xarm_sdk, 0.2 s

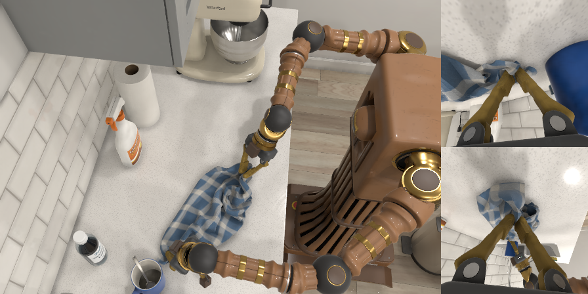R 484 181 79, 32 35 -88, -73 68 0, 3. L 658 434 17, 49 -23 -84, 43 91 0, 2. Camera 487 723 1118, 7 -51 -86, -99 -14 0
right.set_servo_cartesian([483.7, 181.1, 79.4, 180.0, 28.2, -133.0])
right.set_gripper_position(26)
left.set_servo_cartesian([658.2, 434.3, 17.4, -179.9, 32.8, 154.9])
left.set_gripper_position(15)

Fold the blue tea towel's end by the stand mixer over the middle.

right.set_servo_cartesian([484.0, 180.3, 80.4, 180.1, 28.3, -132.9])
right.set_gripper_position(50)
left.set_servo_cartesian([657.2, 434.9, 15.7, -179.8, 32.4, 155.0])
left.set_gripper_position(0)
